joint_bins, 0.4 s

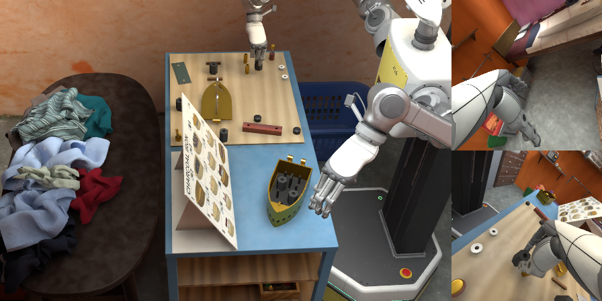R joints 43 92 -50 110 129 -66 -76, 479 -416 76, 0 0 -100, -8 100 0, 11, tips 15 31 134, 17 70 135, 7 48 69, -11 45 61. L joints 54 117 -25 109 92 -90 57, 460 601 468, 0 0 -100, -77 -64 0, 104, tips 9 10 133, 25 -112 135, 7 -113 135, -11 -113 131. Torso joints 632. Base. Camera 797 1433 1446, -8 -70 -71, -100 8 3

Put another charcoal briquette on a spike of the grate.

157 125 127 158 125 135 176 0 127 128 128 128 128 128 128 128 128 128 129 127 128 125 132 126 127 123 127 255 128 128 128 128 128 128 128 128 128 128 128 128 125 128 128 128
